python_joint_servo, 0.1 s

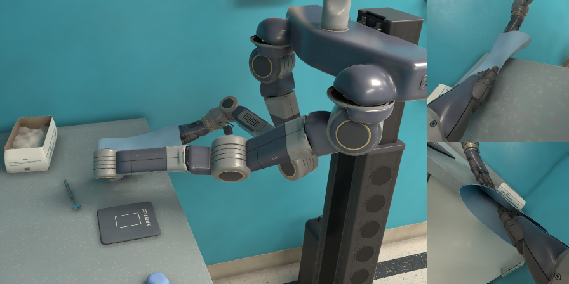R joints 55 -18 14 117 59 -74 -69, 319 -378 829, 38 -2 -92, 92 -4 38, 31, tips 55 104 75, 27 144 96, 4 155 100, -18 146 96, -40 121 88. L joints -37 64 40 21 17 -79 -95, 501 -222 843, -6 -26 -96, 30 92 -26, 29, tips 56 -104 74, 27 -143 98, 4 -153 102, -18 -145 98, -39 -121 88. Torso joints 568. Camera 604 929 1584, -26 -85 -46, -96 29 1
right.servo_j([0.958, -0.320, 0.242, 2.041, 1.030, -1.287, -1.205])
right.gripper.move(0.031)
right.move_thumb(0.055, 0.104, 0.075)
right.move_index(0.027, 0.144, 0.096)
right.move_middle(0.004, 0.155, 0.100)
right.move_ring(-0.018, 0.146, 0.096)
right.move_little(-0.040, 0.121, 0.088)
left.servo_j([-0.647, 1.125, 0.700, 0.363, 0.299, -1.382, -1.653])
left.gripper.move(0.029)
left.move_thumb(0.056, -0.104, 0.074)
left.move_index(0.027, -0.143, 0.098)
left.move_middle(0.004, -0.153, 0.102)
left.move_ring(-0.018, -0.145, 0.098)
left.move_little(-0.039, -0.121, 0.088)
torso.move(0.568)

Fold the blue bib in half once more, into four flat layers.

right.servo_j([0.956, -0.317, 0.242, 2.039, 1.016, -1.292, -1.197])
right.gripper.move(0.029)
right.move_thumb(0.056, 0.103, 0.074)
right.move_index(0.027, 0.143, 0.097)
right.move_middle(0.004, 0.152, 0.104)
right.move_ring(-0.018, 0.144, 0.098)
right.move_little(-0.040, 0.123, 0.085)
left.servo_j([-0.669, 1.106, 0.698, 0.411, 0.289, -1.380, -1.615])
left.gripper.move(0.025)
left.move_index(0.027, -0.145, 0.095)
left.move_middle(0.004, -0.146, 0.109)
left.move_little(-0.040, -0.123, 0.085)
